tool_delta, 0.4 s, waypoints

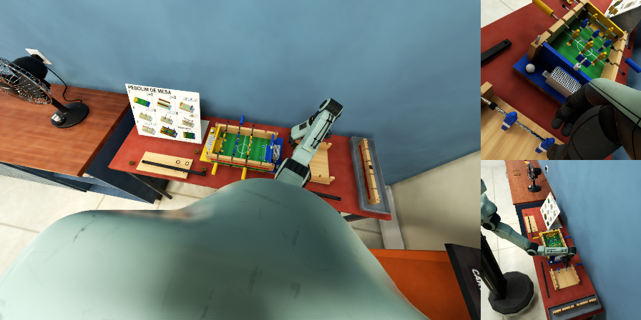R 336 751 489, 33 94 -7, -92 34 17, 23, tips 19 35 149, 31 77 150, 8 77 150, -13 48 79. Base. Head 20 62. Camera 845, 0 88 47, 100 0 0

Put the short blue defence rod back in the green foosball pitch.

R500500536500500500499t500500500i500501500m500500500r500501499 B500500500
